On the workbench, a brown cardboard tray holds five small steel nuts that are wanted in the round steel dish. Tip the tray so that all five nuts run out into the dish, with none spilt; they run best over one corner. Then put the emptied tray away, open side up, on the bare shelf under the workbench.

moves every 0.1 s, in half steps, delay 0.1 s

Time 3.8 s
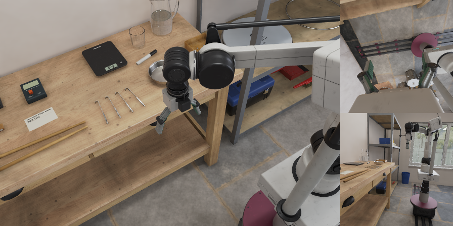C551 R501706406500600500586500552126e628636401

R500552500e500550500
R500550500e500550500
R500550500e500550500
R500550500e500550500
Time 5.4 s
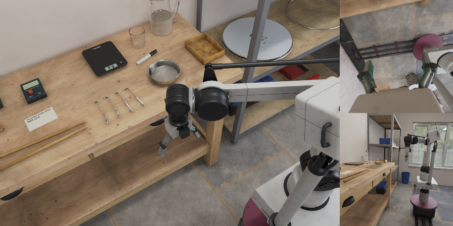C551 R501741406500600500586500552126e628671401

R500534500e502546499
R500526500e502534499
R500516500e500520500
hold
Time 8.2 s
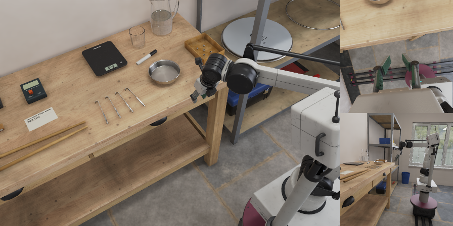C551 R523747471482594529586501552035e648680396

R542494620520500509500
R540494621518500510500
R541494618518500510500
R541496618518502510500
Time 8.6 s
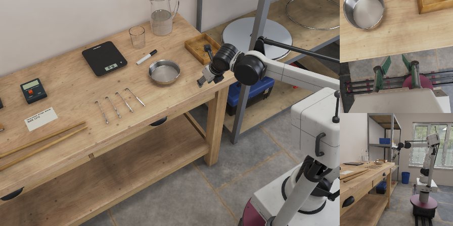C551 R530746492476589539585501552035e649681393

R542498617518502510500
R544500616518500510500
R543498614517500509500
R541498611517500509500
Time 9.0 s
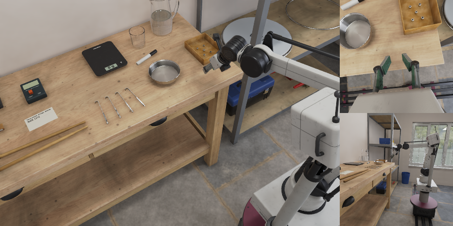C551 R538745513471583547585501552035e646680393

R537496608517502509500
R534496603517502509500
R529494599516500507500
R529496595514500508500
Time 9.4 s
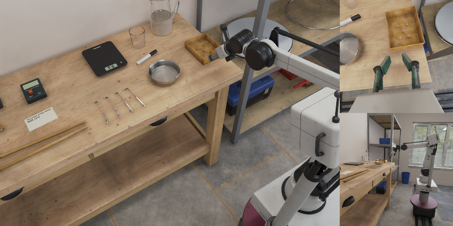C551 R544745532467577555586500552035e642680396

R529498590514500508500
R528500586511502507500
R526500578511502507500
R524498572510500505500
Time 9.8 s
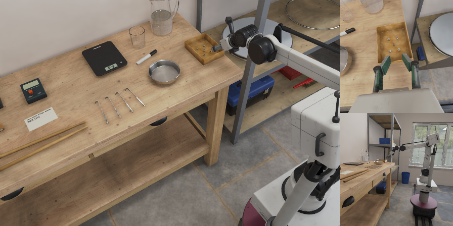C551 R549744548463571560586500552035e638680401

R523498561510500505500
R519498554509500504500
R514498543507500503500
R512498535505500501500
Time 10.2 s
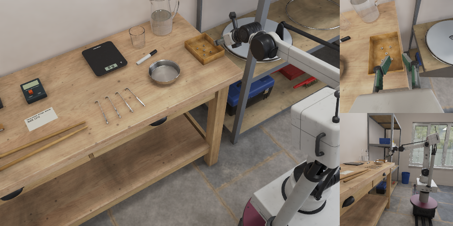C551 R553744558461567564585500552035e635680407

R510498524504500502500
R505500516
R502500508
hold
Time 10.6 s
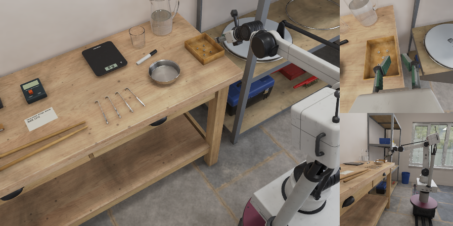C551 R554744563460565565585500552035e634680409

R501498502
hold
hold
R498504501
R498508504
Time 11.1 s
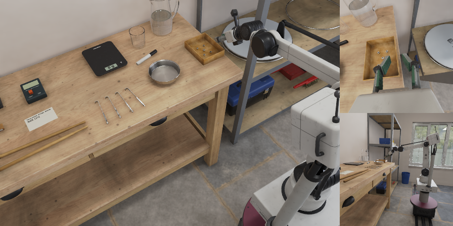C551 R554744563460565565585500552035e634680409

R492514507
R492518510
R489524513
R491530517
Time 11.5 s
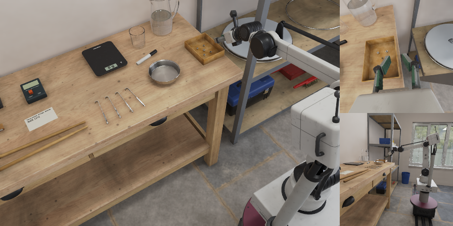C551 R553746564460565565585500552035e633680411

R490534518
R490536518500498500500
R487534517
R487532517
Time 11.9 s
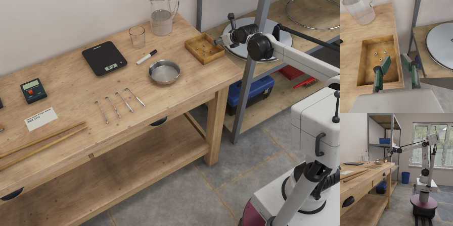C551 R552751567460565565585500552035e631681415

R489528513
R491526512
R495522510
R495516508
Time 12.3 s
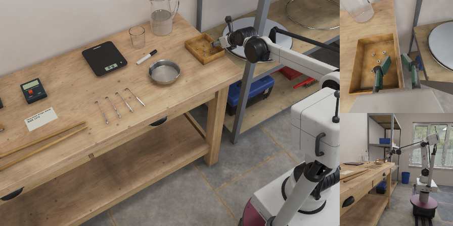C551 R549757570460565565585500553035e629682420

hold
hold
hold
R501502502500500500465
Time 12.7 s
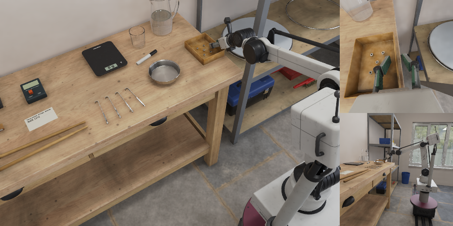C551 R549759571460565565585500553035e628682421

R501504502
hold
R500502500
hold
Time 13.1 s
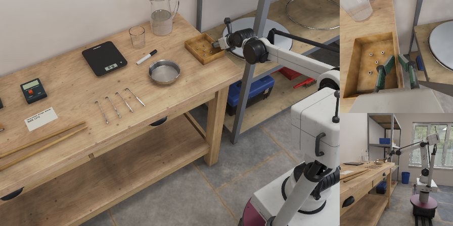C551 R549759571460565565585500553006e628682421

hold
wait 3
R500498500
R498494501
R498488501
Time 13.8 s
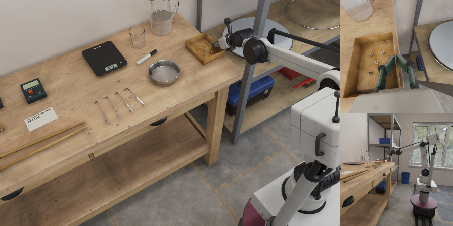C551 R549759571460565565585500553003e628682421

R497482499
R499476498
R500472496
R500468496
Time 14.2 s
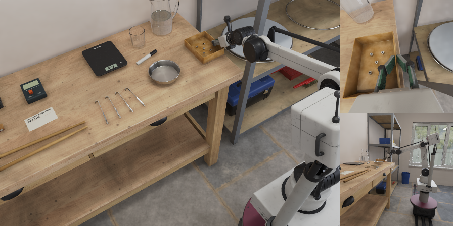C551 R549756571460565565585500553003e628682421

R496466493
R495464491500498500500
R493462488
R490462483501496497500
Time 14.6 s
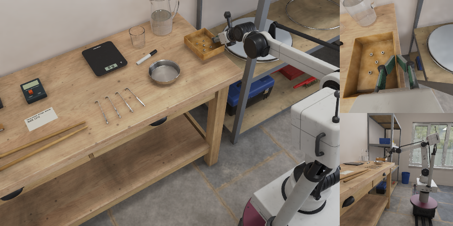C551 R548750569460565564585500553003e629682418

R488464479501494497500
R483468475500492496500
R480470470500490496500
R476474463500490496500
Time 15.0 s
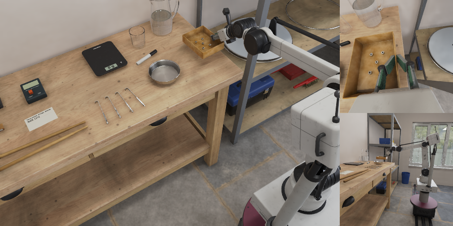C551 R546744566459566563583498556003e631681415

R475476459500488493500
R471478452500488493500
R468480447499488494500
R463484443499488494500
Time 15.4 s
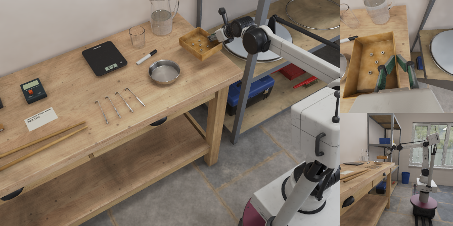C551 R541739558457568560578494562003e632681412

R459488440499488494500
R457490437499488494500
R456492435499488494500
R456496435499488494500
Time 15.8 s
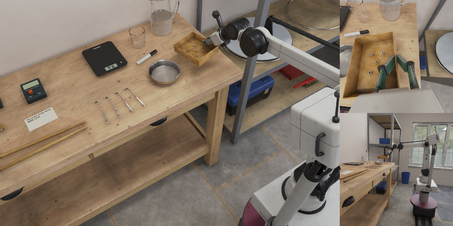C551 R534737547456570557574492567003e634680408

R457498437499490494500
R460500438499490494500
R463500443500492496500
R467500450500492496500
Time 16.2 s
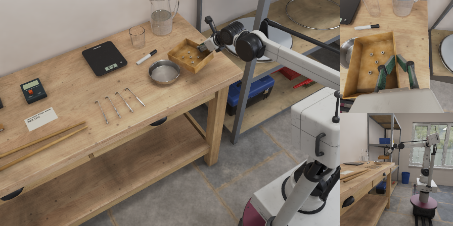C551 R527737536456572554569489572003e635680404

R471498459
R478498471499496498500
R485498479499496498500
hold
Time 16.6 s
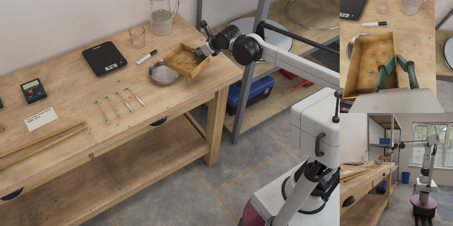C551 R522737529455573552567488574003e636680403

R497500495
hold
hold
R498498501499498498500
R498496504500496496500
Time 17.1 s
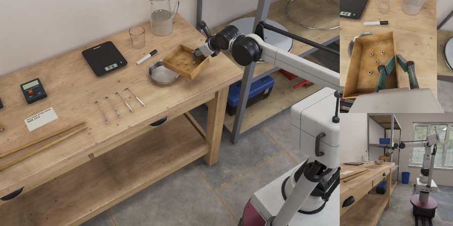C551 R521737528455573552566488574003e636680403

R496492509500494493500
R496490512501490490500
R493488516502488487500
R490488518502486485500
